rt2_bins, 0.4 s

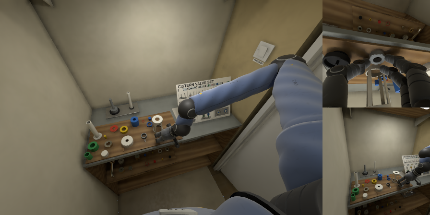R 561 -116 859, 44 23 -87, -26 96 12, 28, tips 0 -26 176, 15 30 178, -15 19 176. Camera 136 -22 1545, 70 -14 -70, -19 -98 0

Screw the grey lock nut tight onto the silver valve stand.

0 128 129 169 125 148 141 233 128 128 128 128 128 128 128 128 128
